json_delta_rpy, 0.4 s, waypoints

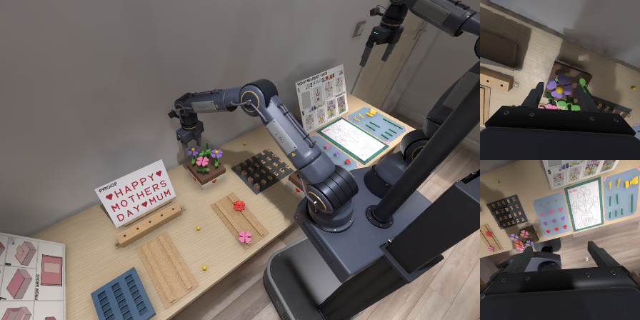R 402 -251 522, 0 0 -100, 0 -100 0, 110. L 577 458 176, 0 0 -100, 45 -89 0, 64. Base. Camera -189 653 924, 60 -34 -73, -45 -89 4

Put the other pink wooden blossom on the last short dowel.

{"right": {"position": {"x": 0.2, "y": -0.2, "z": -0.1}}, "left": {"position": {"x": -14.6, "y": -2.3, "z": 66.0}, "rotation": {"roll": 0.0, "pitch": 0.0, "yaw": -1.7}}}
